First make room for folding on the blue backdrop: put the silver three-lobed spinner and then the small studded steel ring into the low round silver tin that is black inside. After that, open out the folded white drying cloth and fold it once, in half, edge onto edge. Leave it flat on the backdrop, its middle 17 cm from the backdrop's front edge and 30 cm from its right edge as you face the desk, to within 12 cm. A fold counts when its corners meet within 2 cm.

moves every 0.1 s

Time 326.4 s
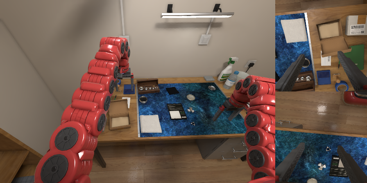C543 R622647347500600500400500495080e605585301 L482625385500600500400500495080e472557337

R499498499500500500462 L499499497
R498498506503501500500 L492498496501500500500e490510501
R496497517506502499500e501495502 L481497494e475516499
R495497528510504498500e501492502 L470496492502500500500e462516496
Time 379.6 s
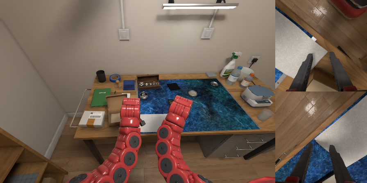C543 R564681356505600505430500571039e535622311 L495681352500600500433500426040e493618303

hold
hold
R499505499498500502500 L500505500
R498515499496500505500 L500515501
R498521498495500505500 L500521502
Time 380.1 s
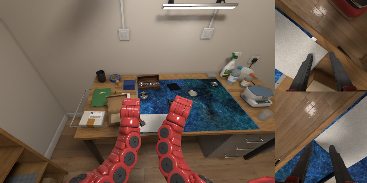C543 R563683356504600503430500571039e537622311 L495683352500600500433500426040e493619303

R499522498 L500521501
R498515498 L500514500
R499507499500500501500 L499507500
hold
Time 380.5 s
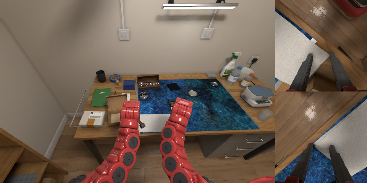C543 R563688356501600500430500571039e541625312 L495688353500600500433500426040e492623304

hold
hold
R499501500500500500494 L500501501500500500490
R498500502500500500487 L501499502500500500490
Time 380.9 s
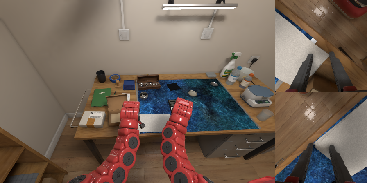C543 R563688356500600501430500571038e541625312 L495688353500600501433501426040e491623304

R497499503 L502499503500500501490
R497499503499500500490 L503499503500500501490
R496499503500500500490 L502499503500500501490
R497500502500500499503 L502499503
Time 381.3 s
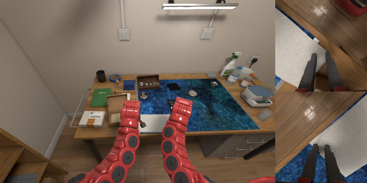C543 R562688357500600500430500571016e542624313 L496688354500600501432500426020e491622304

R497500501
L501499500
R498500500500500500500
hold
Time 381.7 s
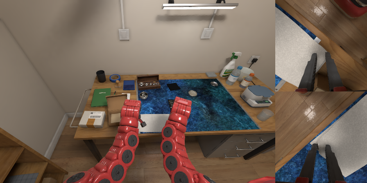C543 R562688357500600500430500571020e541624313 L496688354500600500433500426020e491622305

hold
hold
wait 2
R499500500500500500493 L501500500500500500490
R497499501500500500488 L502500502
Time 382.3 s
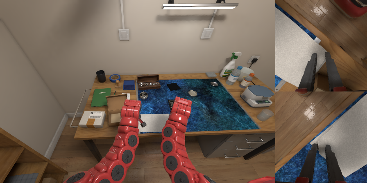C543 R561688357500600500430500571019e541624313 L497688354500600500432500426020e491622305

R496500502 L503500503
R496500503500500500495 L503499503500500500494
R496500503 L503499503500500500495
R496499503 L503499503
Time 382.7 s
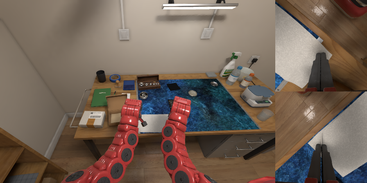C543 R560688358500600500430500571002e541624313 L498688356499600500432500426000e490621307

hold
R498498502 L501498501
R499492502502500500500 L501492501501500499500
R500485503503500500500 L500485501502500499500
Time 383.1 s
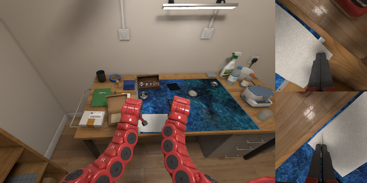C543 R559688359500600500430500571002e541624313 L498688356499600500432500426000e489621308

R500479503504500500500 L500478502503500500500
R499477502504500500500 L500476502503500500500
R499483501 L500482502
R499490500502500500500
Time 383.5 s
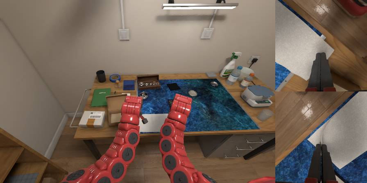C543 R559681360499600505430496571002e539621313 L498681357500600503432502426000e491618306

R500496500
hold
hold
hold
L497501497500492500538
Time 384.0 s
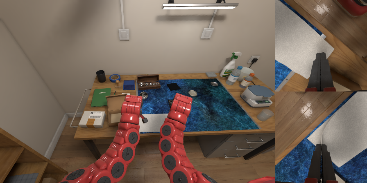C543 R559681360499600505430496571002e539621313 L498681357500600503432502426000e491617307

L495503496499484500500
L493504495498478500500
L492505495498476500500
L493508494498478499500
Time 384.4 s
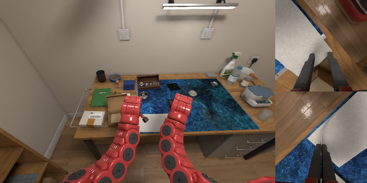C543 R559681360499600505430496571002e539621313 L497682356499600502448501414037e491619307

L493513494499481499500
L495517495499488500500
L497518496
L499513497
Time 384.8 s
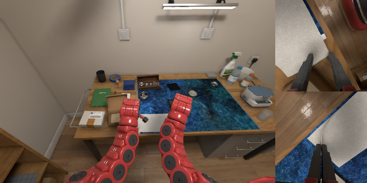C543 R559681360499600506430496571002e539621313 L495687355500600500463500407038e490623306

hold
hold
hold
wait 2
L500500500500500500490
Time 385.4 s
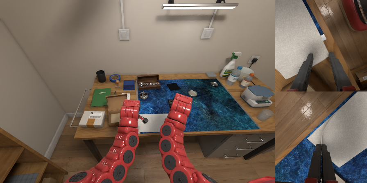C543 R559681360499600505430496571002e539621313 L495688355500600500464500407038e490623306

L501499502500500500490
L501499503500500500490
L501499504500500500490
L501500504500500499490
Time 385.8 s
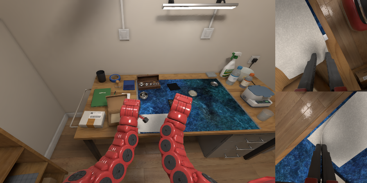C543 R559681360499600505430496571002e539621313 L495688356499600500464500407021e490623307

L501500504500500499494
hold
L500499501500500500503
hold
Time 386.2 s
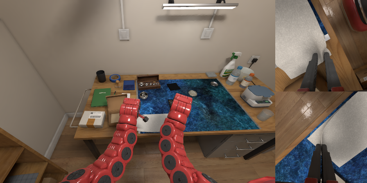C543 R559681360499600505430496571002e539621313 L496688357500600500464500407015e489623308

hold
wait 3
L500499501500500500491
L501498502
L501498503
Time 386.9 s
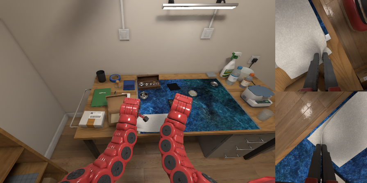C543 R559681360499600505430496571002e539621313 L496688357500600500464500407009e488622309

L501497503501500500495
L501498503
L501498502e494494505
Le493494505
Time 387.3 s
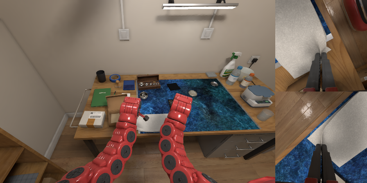C543 R559681360499600505430496571002e539621313 L496688359500600500464500407003e488621310

L500497500
L501492499501501500490
L500485500502500500500
L500480501502500500500
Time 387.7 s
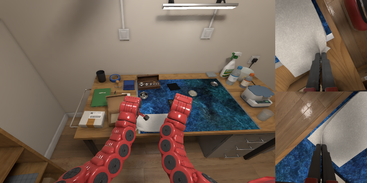C543 R560681360499600505430496571002e539621313 L497686359500600502464501407003e487619310

L500479500502500500500
L500484500
hold
hold
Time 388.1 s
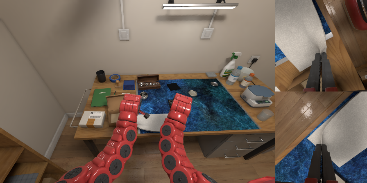C543 R559681360499600505430496571002e539621313 L497681359500600503464503407003e489617309

hold
hold
L500491503503500500500
L500485505504500500510
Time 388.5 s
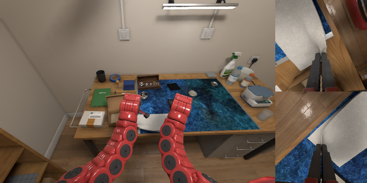C543 R559681360499600505430496571002e539621313 L497680360500600504464504407003e489617309

L501485505504500500506
hold
L500497500
hold
hold
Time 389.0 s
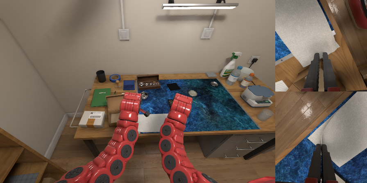C543 R559681360499600505430496571002e539621313 L497677361500600507464506407007e490615308

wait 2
L497503494499493500530
L495507489497486499500
L493512485495480499500
L493514484494478499500
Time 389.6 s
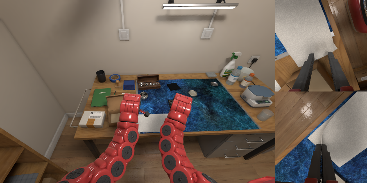C543 R559681360499600505430496571002e539621313 L496679359500600504475504403037e490617308

L494517486496483499500
L496519488497489500500
L497520492499495500500
L498518495500498500494
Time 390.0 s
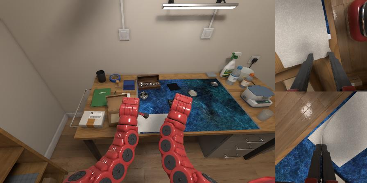C543 R559681360499600505430496571002e539621313 L494685355500600500490500400037e490621306

L499512499
L500505502500500500488
L500500504
L500499505500500500490
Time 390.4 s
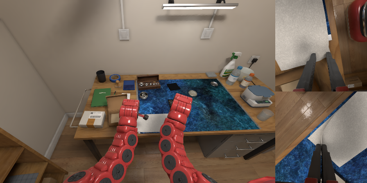C543 R559681360499600506430496571002e539621313 L494688356500600500491500400024e489623307

L500499505500500500490
L501499504
hold
L500500501
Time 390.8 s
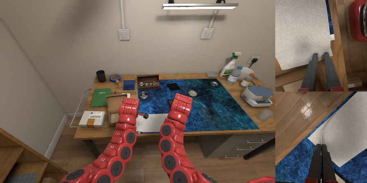C543 R560681360499600505430496571002e539621313 L495688357499600500491499400014e488622309

hold
L499500500501500500503
hold
hold
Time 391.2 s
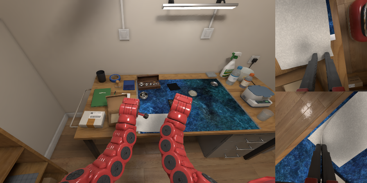C543 R559681360499600505430496571002e539621313 L494688357500600500491500400017e488622309

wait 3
L500495499
L500491499500500500523
L500488497
L500488494
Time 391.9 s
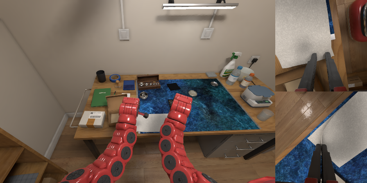C543 R559681360499600505430496571002e539621313 L494687357500600500491500400020e488621308

L500492493
hold
hold
hold
hold
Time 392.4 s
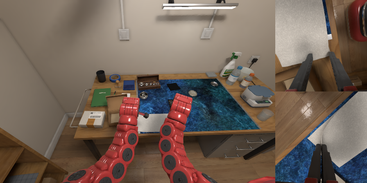C543 R559681360499600505430496571002e539621313 L495685356500600500491500400040e490621307

L500498499
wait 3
L497503498
L495507497501500499500
L494511497
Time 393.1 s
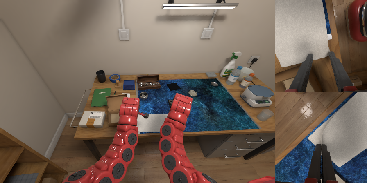C543 R559681360499600505430496571002e539621313 L494686356500600500491500400040e490622307

L496511497
L498508498
L500504499500500500494
L500500500
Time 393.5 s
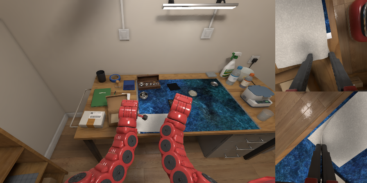C543 R559681360499600505430496571002e539621313 L493688355500600501491501400040e489624306

L500499501500500500490
L500499502
L500499503500500500490
L500499504500500500490
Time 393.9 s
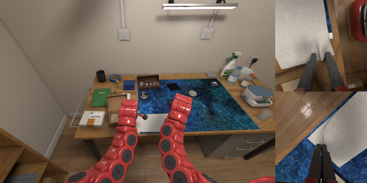C543 R559681360499600505430496571002e539621313 L493688356500600501491501400020e489623307

L500499504500500500496
L500499504
L500500503
L499500502
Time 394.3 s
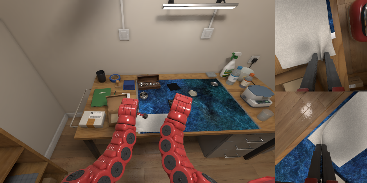C543 R559681360499600505430496571002e539621313 L494688358500600501491501400016e488623308

hold
hold
hold
L500499500500500500493
L500498501499500500500
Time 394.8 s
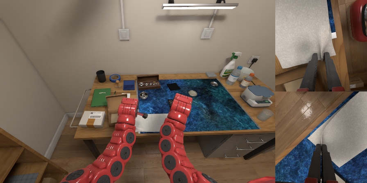C543 R559681360499600505430496571002e539621313 L494688358500600501491501400016e487623309

L500497502
L499497502499500500495
L500498502500500500500
L500498501
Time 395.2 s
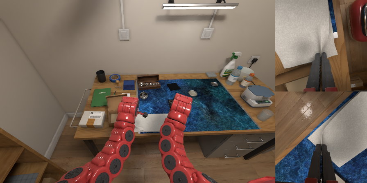C543 R560681360499600505430496571002e539621313 L494688359500600500491500400003e486622310

hold
L500497500
L499492500501500500500
L499485501502500500500
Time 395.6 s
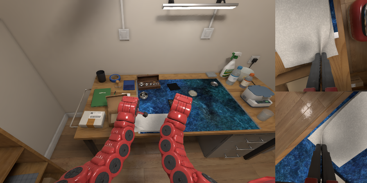C543 R559681360499600505430496571002e539621313 L494687359500600500491500400003e486621311

L500480501503500500500
L500479501503500500500
L501484500
hold
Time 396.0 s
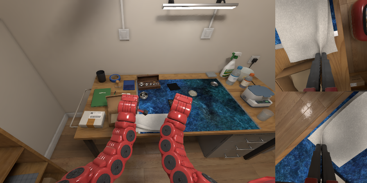C543 R559681360499600505430496571002e539621313 L494681360500600503491503400003e488619309

L500496499
hold
L499499499
hold
R500492504502500500500 L499492504503500501500
